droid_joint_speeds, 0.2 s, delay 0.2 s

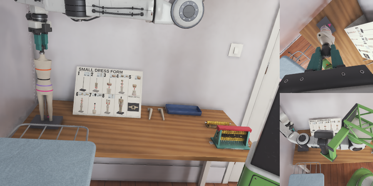R joints -38 87 85 44 -85 -91 165, 969 144 430, 0 0 -100, 17 -99 0, 26. Torso joints 570. Base. Camera -2 776 683, 48 -79 -38, -82 -56 10

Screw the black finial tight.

[0.00, 0.00, 0.00, 0.00, 0.00, 0.00, 0.00, 0.59, 0.000, 0.000, 0.000, 0.00]
